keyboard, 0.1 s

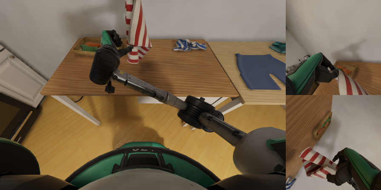R -75 225 391, 57 24 79, -81 0 59, 28, tips 15 17 124, 15 76 125, 6 43 74, -10 41 66, -22 39 59. L -39 70 496, -17 89 42, 64 42 -64, 0, tips 14 -38 125, 17 -54 126, 6 -45 63, -10 -43 56, -22 -42 51. Base. Head 0 52. Camera 1306, 0 85 53, 100 0 0

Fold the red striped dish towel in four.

R> d4 f2 w5
